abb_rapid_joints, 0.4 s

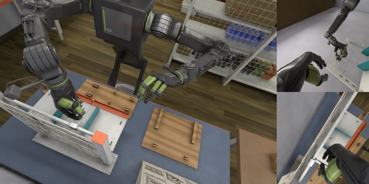R joints 104 -1 -92 48 107 -78 145, 602 115 1157, 16 82 -55, 3 -56 -82, 5, tips 17 32 106, 18 62 108, 7 44 74, -10 40 66, -21 39 59. L joints 137 103 -134 129 154 -5 -90, 459 283 1199, 83 -30 -48, -27 53 -80, 22, tips 15 -28 124, 24 -65 126, 6 -65 125, -10 -40 66, -21 -39 59. Torso joints 471. Base. Camera 734 313 1632, -55 -11 -83, -36 93 11
T_ROB_R: MoveAbsJ [104.2,-0.8,-91.9,48.3,107.3,-78.1,144.9], vmax, fine, tool0;
T_ROB_R: g_MoveTo 5.4;
T_ROB_R: Set_thumb [17.0,32.3,106.0];
T_ROB_R: Set_index [18.3,61.7,108.3];
T_ROB_R: Set_middle [6.6,43.6,73.6];
T_ROB_R: Set_ring [-9.8,39.9,66.1];
T_ROB_R: Set_little [-21.2,38.9,59.3];
T_ROB_L: MoveAbsJ [136.9,102.9,-133.9,128.9,153.5,-5.0,-90.2], vmax, fine, tool0;
T_ROB_L: g_MoveTo 21.5;
T_ROB_L: Set_thumb [14.7,-28.5,124.4];
T_ROB_L: Set_index [23.7,-65.0,125.6];
T_ROB_L: Set_middle [6.1,-65.0,124.9];
T_ROB_L: Set_ring [-9.6,-40.0,65.6];
T_ROB_L: Set_little [-21.4,-38.8,59.5];
Set_torso [471.4];
Set_base [0.0,0.0,0.0];

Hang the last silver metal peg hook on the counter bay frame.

T_ROB_R: MoveAbsJ [104.8,1.0,-91.4,50.0,107.4,-78.8,145.1], vmax, fine, tool0;
T_ROB_R: g_MoveTo 5.7;
T_ROB_R: Set_thumb [17.0,32.2,106.0];
T_ROB_R: Set_index [17.9,62.3,108.5];
T_ROB_R: Set_middle [6.6,43.7,73.7];
T_ROB_R: Set_ring [-9.9,40.1,65.6];
T_ROB_R: Set_little [-21.0,39.5,58.5];
T_ROB_L: g_MoveTo 21.7;
T_ROB_L: Set_thumb [14.6,-28.1,124.4];
T_ROB_L: Set_index [23.6,-65.2,125.5];
T_ROB_L: Set_middle [6.2,-65.3,124.9];
T_ROB_L: Set_ring [-9.6,-40.2,65.1];
T_ROB_L: Set_little [-21.3,-38.8,59.5];
